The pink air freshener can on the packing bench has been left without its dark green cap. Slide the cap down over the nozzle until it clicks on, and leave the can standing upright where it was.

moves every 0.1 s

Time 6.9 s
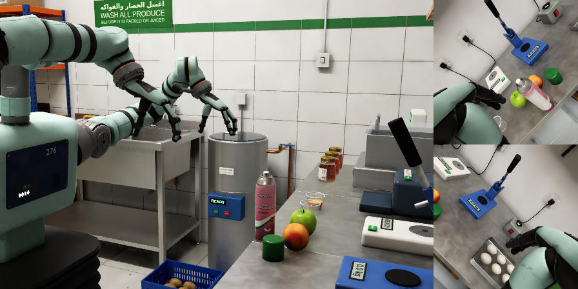C511 R466536468500600500592500461081t513490603i518589604m503589605e407494411 L497549556500600500408500539081t513510603i518411604m503410605e439540619

R498499499 L498498499
Le503503499
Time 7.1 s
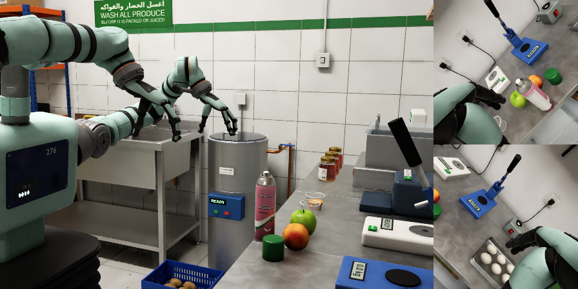C511 R466536468500600500592500461081t513490603i518589604m503589605e407494411 L497548556500600501408500539081t513510603i518411604m503410605e439540619

Le507510498
Le511515497
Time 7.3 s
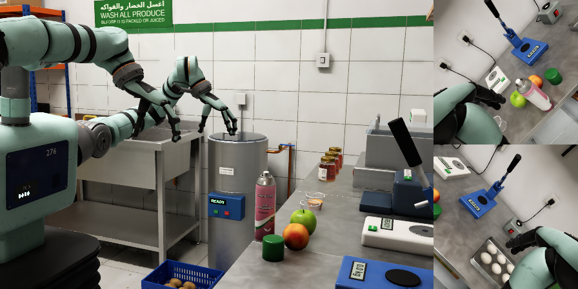C511 R466536468500600500592500461081t513490603i518589604m503589605e407494411 L496549556500600500408500539081t513510603i518411604m503410605e440542618

Le512516496
Le513515494
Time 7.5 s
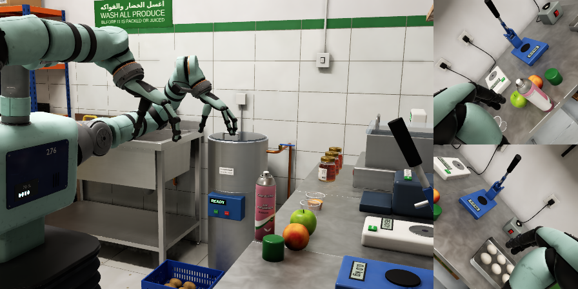C511 R466536468500600500592500461081t513490603i518589604m503589605e407494411 L497549556500600500408500539081t513510603i518411604m503410605e443545617

L500500497e514514493
L506501488501500499500e512499492
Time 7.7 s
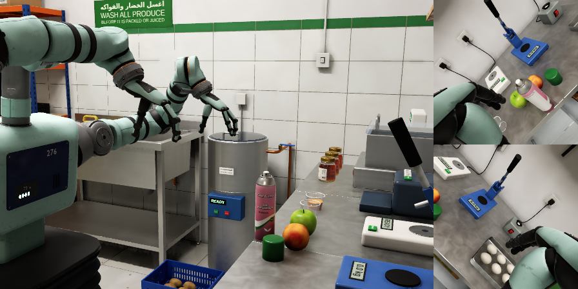C511 R466536468500600500592500461081t513490603i518589604m503589605e407494411 L498549555500600501408500539081t513510603i518411604m503410605e446549616

L512503476e512486491
L519504466502501499500e518480486
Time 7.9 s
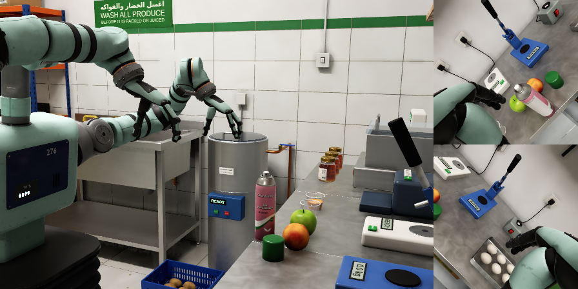C511 R466536468500600500592500461081t513490603i518589604m503589605e407494411 L501550549500600502408499539081t513510603i518411604m503410605e448545614

L523505460502501498500e530489476
L525507456501501497500e541508466
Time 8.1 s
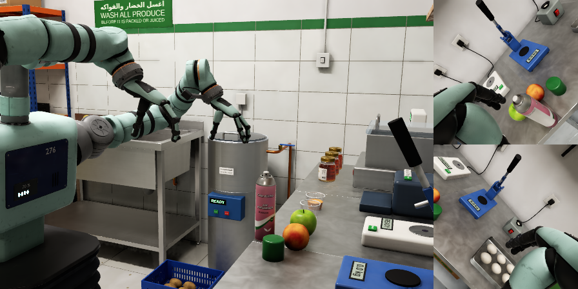C511 R466536468500600500592500461081t513490603i518589604m503589605e407494411 L507552540501600505408499539081t513510603i518411604m503410605e455542609

L526508454501501497500e543516460
L525511455502501497500e538517458
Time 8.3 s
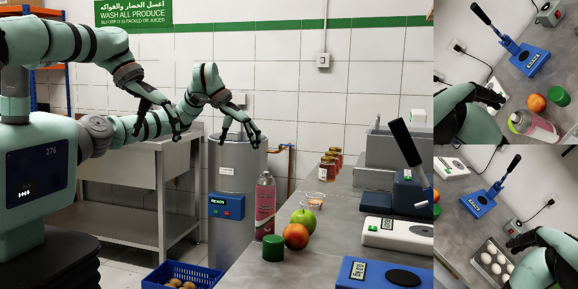C511 R466537468500600500592500461081t513490603i518589604m503589605e407494411 L513554530502600506408500540081t513510603i518411604m503410605e464545600

L523514457502501497500e531519459
L521517459502501497500e525520461
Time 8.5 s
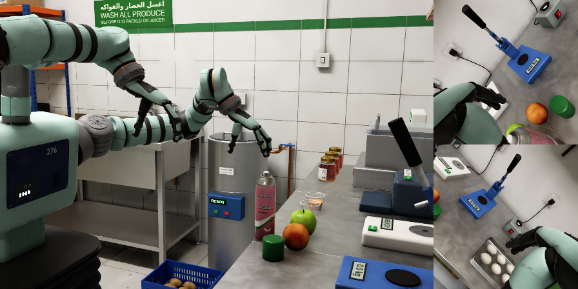C511 R466536468500600500592500461081t513490603i518589604m503589605e407494411 L519557521504600508409500541081t513510603i518411604m503410605e472548591

R497498500 L519524462502501497500
L519530466501501497500
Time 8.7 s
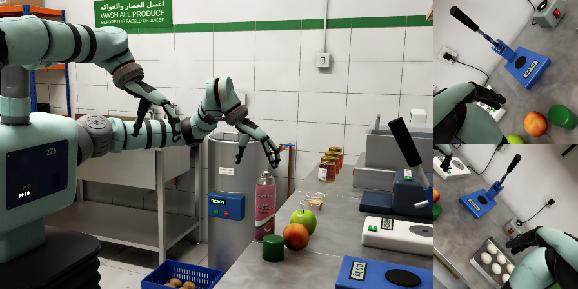C511 R466536468500600500592500461081t513490603i518589604m503589605e407494411 L523564513505599510409501541081t513510603i518411604m503410605e476553582

L518534470501501497500
L515540475502501497500
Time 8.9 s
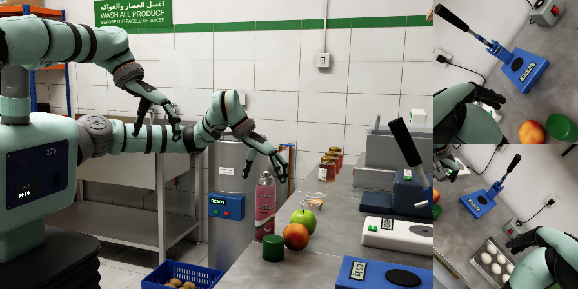C511 R466536468500600500592500461081t513490603i518589604m503589605e407494411 L528572507507599511409501542081t513510603i518411604m503410605e478558576

L512543479502501497500
L509542485502501498500
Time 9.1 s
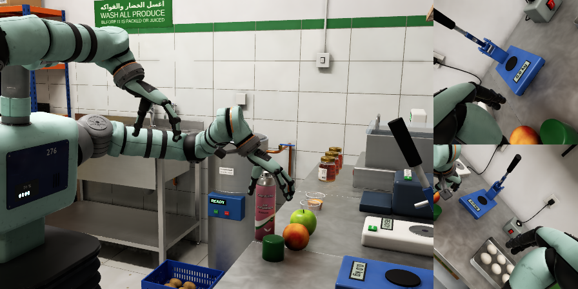C511 R466536468500600500592500461081t513490603i518589604m503589605e407494411 L531582503508599513410502543081t513510603i518411604m503410605e479564572

L506538489502501498500
L503530493
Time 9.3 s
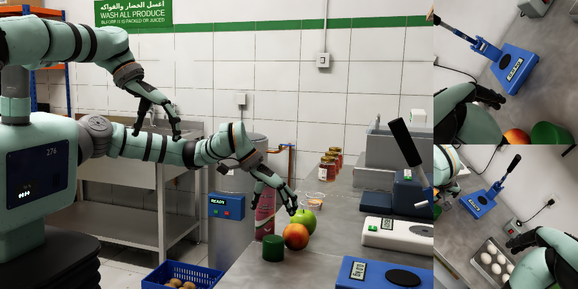C511 R466536468500600500592500461081t513490603i518589604m503589605e407494411 L532590501509598515410502543081t513510603i518411604m503410605e479568570

L500520496500500498500
L499509498
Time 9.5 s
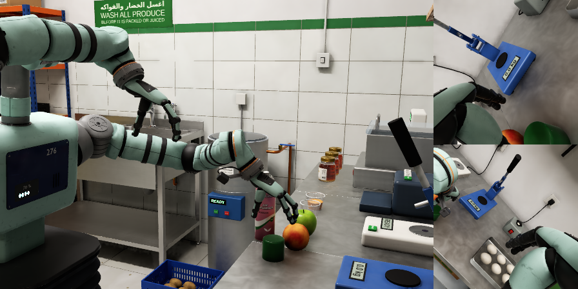C511 R466536468500600500592500461081t513490603i518589604m503589605e407494411 L532593500510598515410503543081t513510603i518411604m503410605e478571569

hold
hold
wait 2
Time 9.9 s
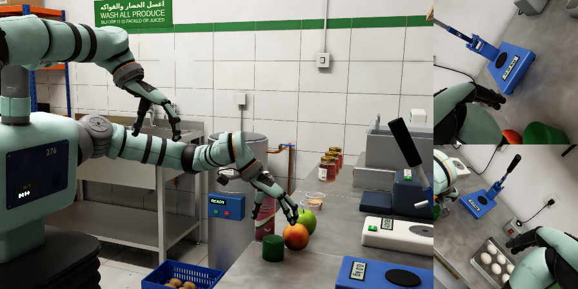C511 R466536468500600500592500461081t513490603i518589604m503589605e407494411 L533594500511598515410503543081t513510603i518411604m503410605e478572569

L498498500
L497497500
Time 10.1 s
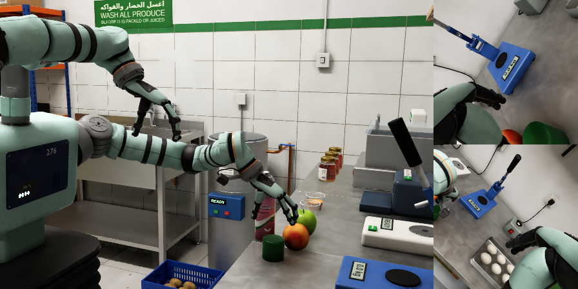C511 R466536468500600500592500461081t513490603i518589604m503589605e407494411 L532594500511598515410503543081t513510603i518411604m503410605e478572570

hold
hold
hold
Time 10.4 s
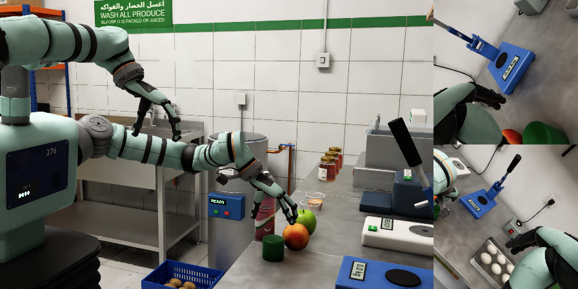C511 R466536468500600500592500461081t513490603i518589604m503589605e407494411 L532594500511598515410504543081t513510603i518411604m503410605e478572570

L498506500t500498501i500502501m500501500
L498515502t500492502i500505501m500503500
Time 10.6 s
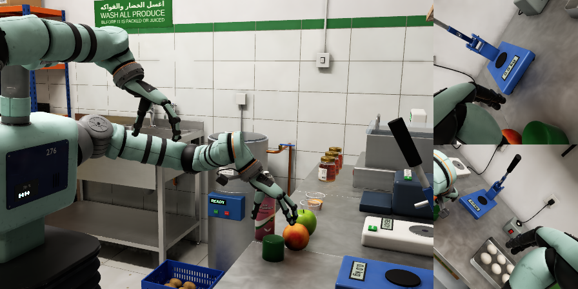C511 R466536468500600500592500461081t513490603i518589604m503589605e407494411 L532595500511598514410503543081t513510603i518411604m503411605e478572570

L499523503t500499500i500502501m500501500
L499527503t500490503i500507502m500506501
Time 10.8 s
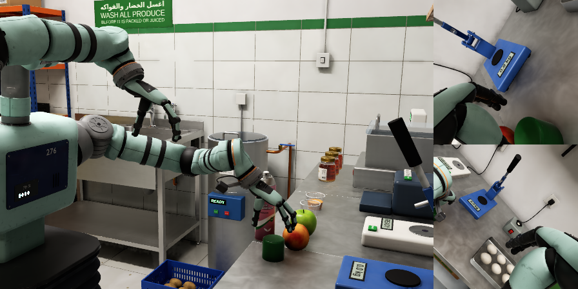C511 R466536468500600500592500461081t513490603i518589604m503589605e407494411 L532600501511598515410503543080t513506605i518415605m503412605e476575571

L499525504500501500500t500499500i500501500m500502500
L499520504t500496501i500503501m500501500
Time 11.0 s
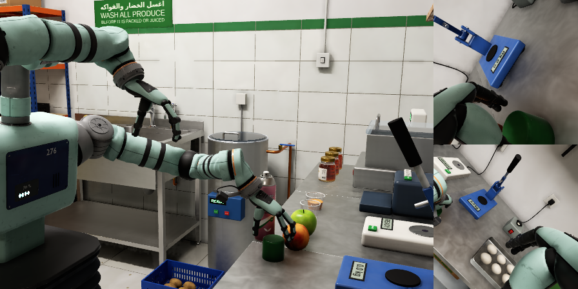C511 R466536468500600500592500461081t513490603i518589604m503589605e407494411 L532606502511598515410503544074t513503605i518417606m503415606e475578572

L499513502t500488501i500507501m500503500
L499507501t500498499i500502499m500504499
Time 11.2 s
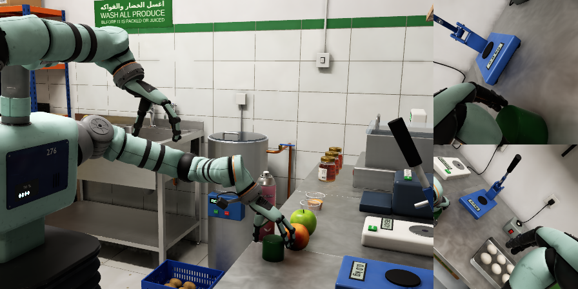C511 R466536468500600500592500461081t513490603i518589604m503589605e407494411 L532610502511598514410503544072t513501605i518418606m503415605e474580573

L499502500t500499499m500504500
Li500499499m500504500
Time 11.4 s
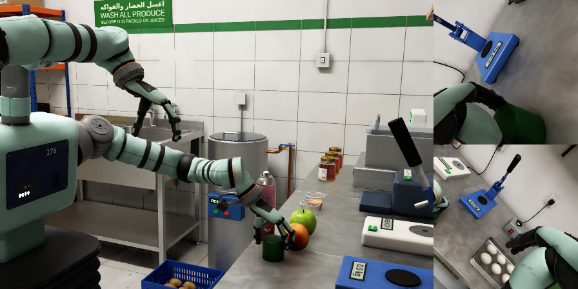C511 R466536468500600500592500461081t513490603i518589604m503589605e407494411 L532611503511598515410503544065t513497605i518422606m504418605e474580573

Lt500496500i500502500m500503500
Lt500484500i500510501m500507500
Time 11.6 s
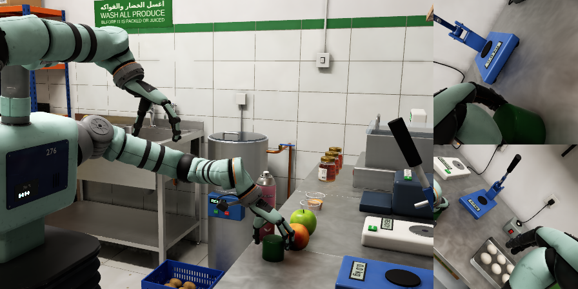C511 R466536468500600500592500461081t513490603i518589604m503589605e407494411 L532611503511598515410503544066t513499605i518421606m504420605e474580573

Lt500496500i500504500m500504500
Lt500498499i500502499m500505500
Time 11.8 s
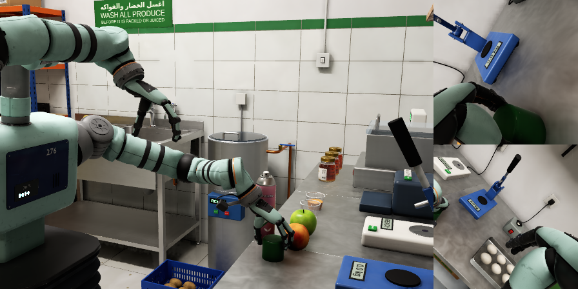C511 R466536468500600500592500461081t513490603i518589604m503589605e407494411 L532611503511598514410503544054t513491605i518426606m504424605e474580573

Lt500504499i500496499m500505500
Lm500505500
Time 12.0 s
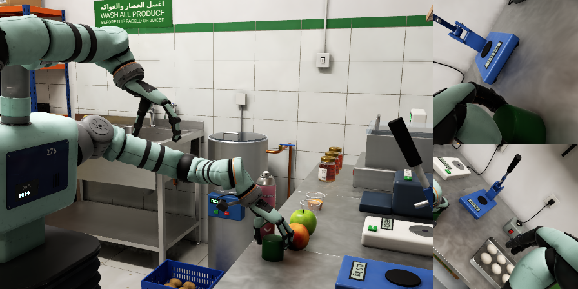C511 R466536468500600500592500461081t513490603i518589604m503589605e407494411 L532611503511598514410503544056t513493604i518425605m504426605e474580573

Lt500502500m500505500
Lm500505500
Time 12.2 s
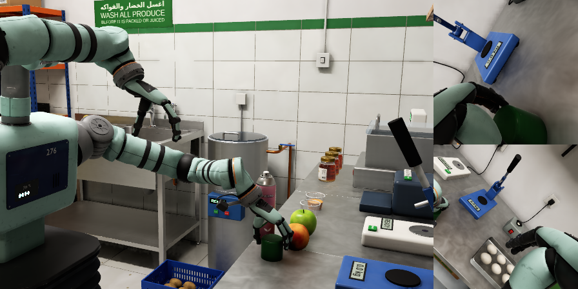C511 R466536468500600500592500461081t513490603i518589604m503589605e407494411 L532611503511598514410503544058t513495604i518422605m504428605e474580573

Lt500489500i500507501m500502500
Lt501475497i500516500m500505499
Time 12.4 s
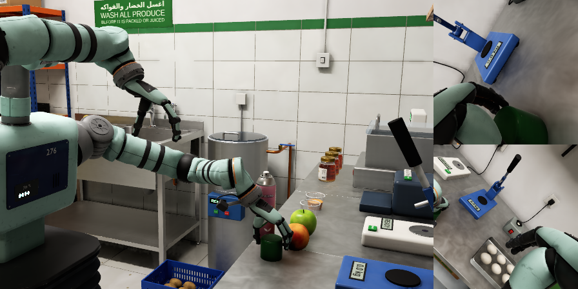C511 R466536468500600500592500461081t513490603i518589604m503589605e407494411 L532611503511598514410503544057t513495604i518423605m504430605e474580573

Lt502464492i499523498m500509498
Lt502468493i499519498m500513497
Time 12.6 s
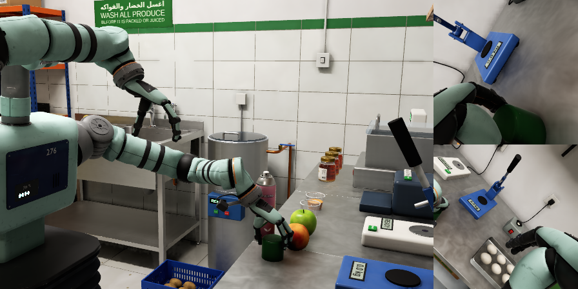C511 R466536468500600500592500461081t513490603i518589604m503589605e407494411 L532611503511598514410503544051t513491604i518428606m503427606e474580573

Lt502467492i499521497m500517497
hold
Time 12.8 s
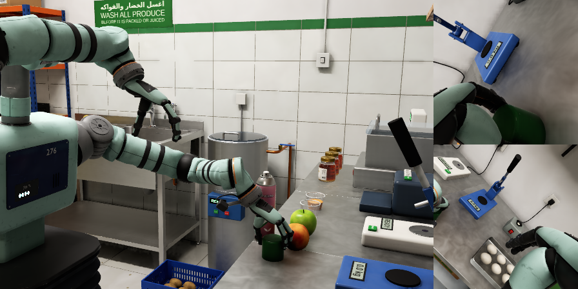C511 R466536468500600500592500461081t513490603i518589604m503589605e407494411 L532611503511598514410503544050t513490604i518428606m503428605e474580573

Lm501516497
Li500519497
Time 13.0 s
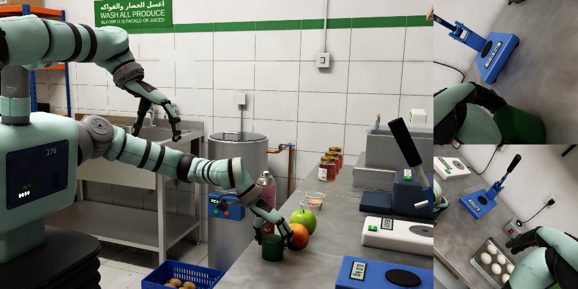C511 R466536468500600500592500461081t513490603i518589604m503589605e407494411 L532611503511598514410503544049t513491605i518429606m503429605e474580573

L499490499
L499479499501499500500
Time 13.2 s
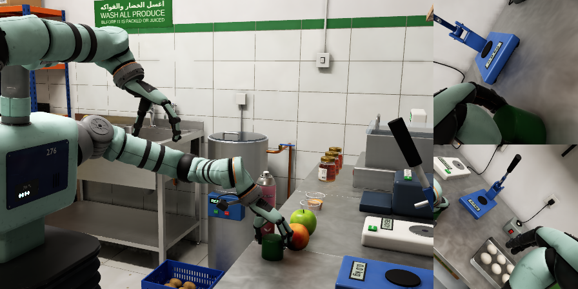C511 R466536468500600500592500461081t513490603i518589604m503589605e407494411 L533610503511598514410503544049t513491605i518429606m503429605e474579573

L499468499
L499459499500499500500
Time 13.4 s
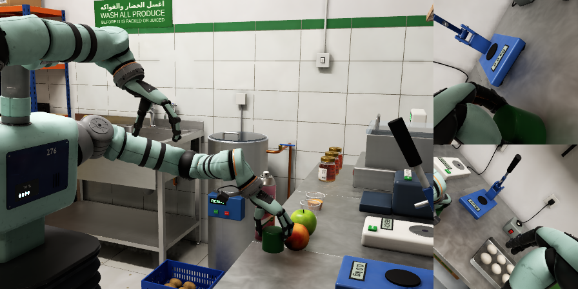C511 R466536468500600500592500461081t513490603i518589604m503589605e407494411 L533605503510598515410503543049t513491605i518429605m503429605e476576572

L499453501
L497451504500499500500
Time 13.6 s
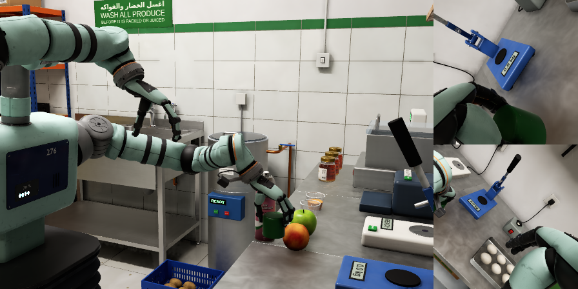C511 R466536468500600500592500461081t513490603i518589604m503589605e407494411 L533596502510598515410503543049t513491605i519430605m503429605e477571571

L497449506
L499449508500499500500
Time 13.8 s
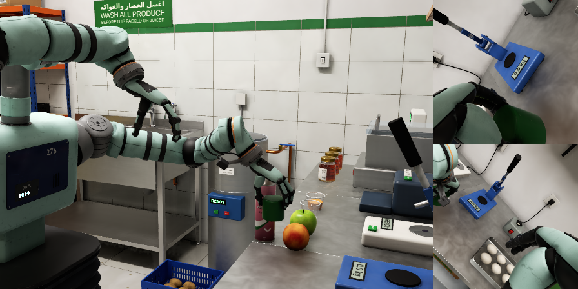C511 R466536468500600500592500461081t513490603i518589604m503589605e407494411 L532585504510598515409503542049t513491605i519430605m503429605e479565572

L500450512
L499452516500499500500
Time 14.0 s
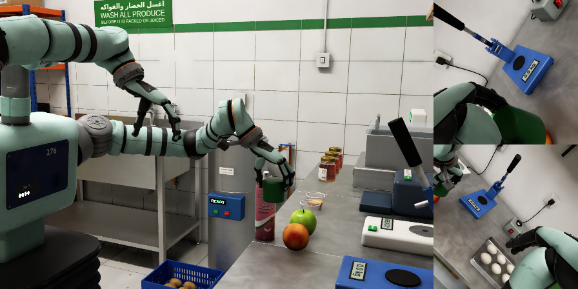C511 R466536468500600500592500461081t513490603i518589604m503589605e407494411 L533571507510598515409503541049t513491605i519430605m503429605e480559572

L497459525e498480510
L495468534501499500500e494485519
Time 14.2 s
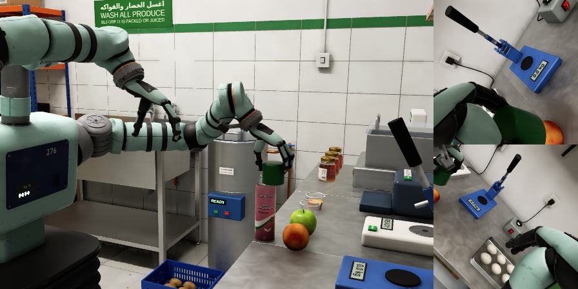C511 R466536468500600500592500461081t513490603i518589604m503589605e407494411 L532562512510598515409503541049t512491605i519430605m503429605e479554575

L494480539501498500500e490490526
L494491538
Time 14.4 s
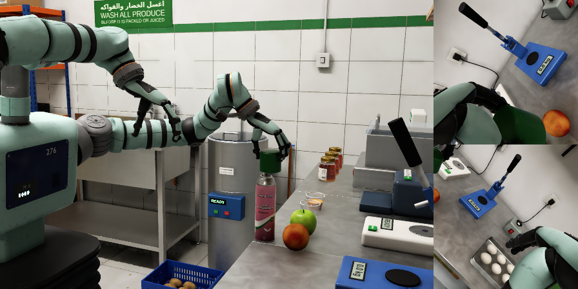C511 R466536468500600500592500461081t513490603i518589604m503589605e407494411 L531558518510598515408503540049t512491605i519430605m503429605e477552581

L496496530
L497499521
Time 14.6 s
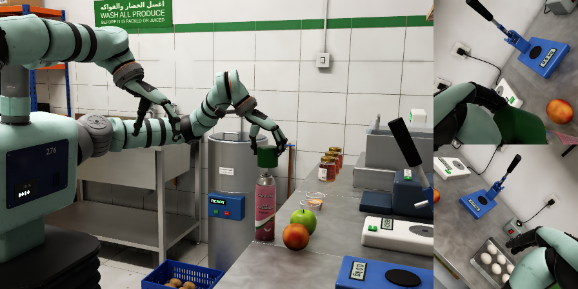C511 R466536468500600500592500461081t513490603i518589604m503589605e407494411 L530557528510598515408503539049t512491605i519430605m503429605e474551587

L497498510t503466491
L498498502
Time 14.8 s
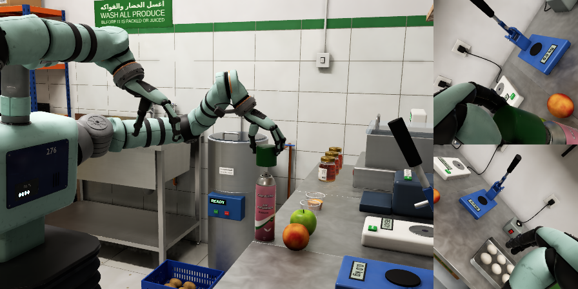C511 R466536468500600500592500461081t513490603i518589604m503589605e407494411 L530557531510598515408503539049t512491605i519430605m503429605e472551589

hold
hold
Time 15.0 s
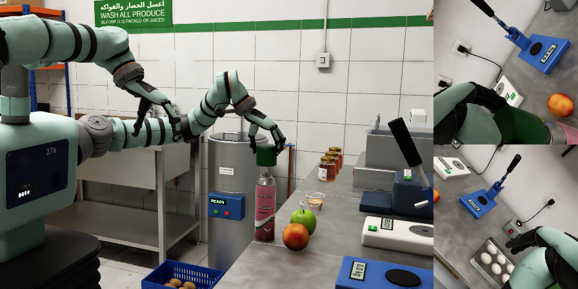C511 R466536468500600500592500461081t513490603i518589604m503589605e407494411 L530557531510598516408503539049t513491605i519430605m503429605e472551589

L499504500
L499511501500500501500
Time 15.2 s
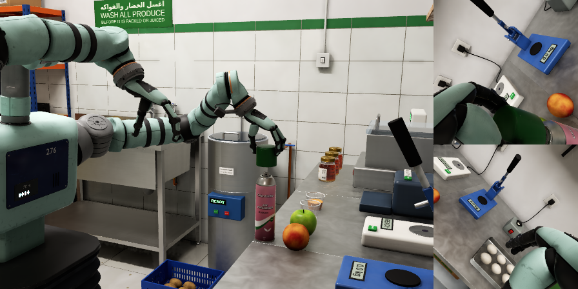C511 R466536468500600500592500461081t513490603i518589604m503589605e407494411 L530558531510598516408503539049t513490605i519430605m503429605e472552590

L499515500499500501500
L500517499
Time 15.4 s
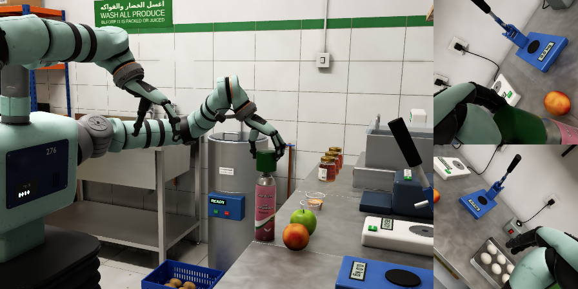C511 R466536468500600500592500461081t513490603i518589604m503589605e407494411 L530562531509598515408502539049t513490605i519430605m503429605e472554590

L499515500
L498511500500500501500
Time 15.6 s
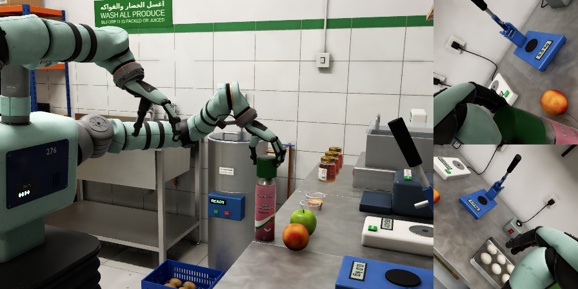C511 R466536468500600500592500461081t513490603i518589604m503589605e407494411 L531566531509599515408502539049t513490605i519430605m503429605e471556591

L498507499
L498505499
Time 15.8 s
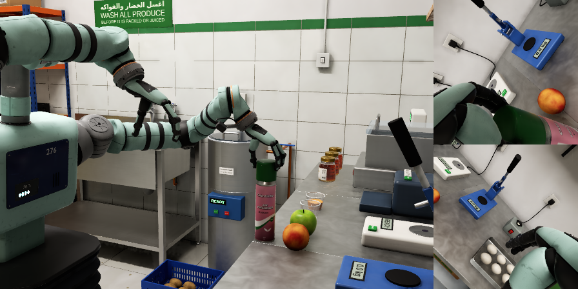C511 R466536468500600500592500461081t513490603i518589604m503589605e407494411 L530568531508599515408502539049t513490605i519430605m503429605e471557591

hold
hold
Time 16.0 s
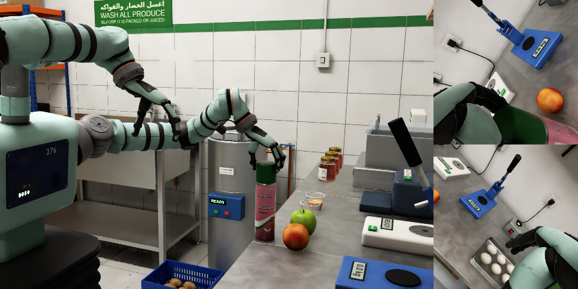C511 R466536468500600500592500461081t513490603i518589604m503589605e407494411 L530569531508599515408501539049t513490605i519430605m503429605e471557592

hold
L499500499
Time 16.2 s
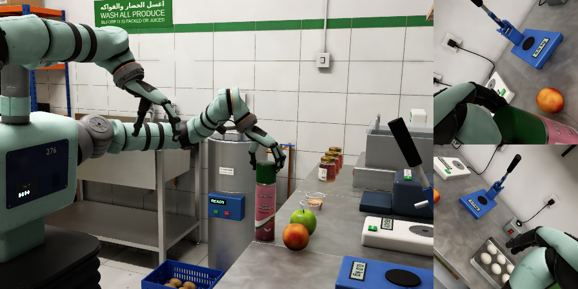C511 R466536468500600500592500461081t513490603i518589604m503589605e407494411 L530569531508599515408502539049t513490605i519430605m503429605e471557591

L499503499
L498504500
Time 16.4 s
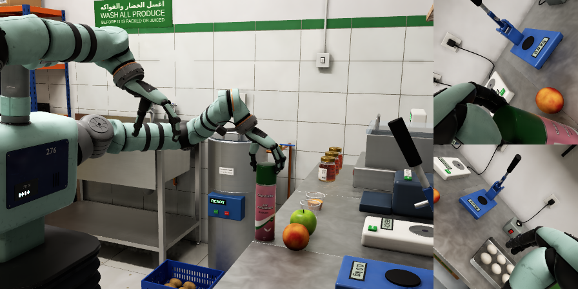C511 R466536468500600500592500461081t513490603i518589604m503589605e407494411 L531570531508599515408502539049t513490605i519430605m503429605e471558592

L498505500
L499506500
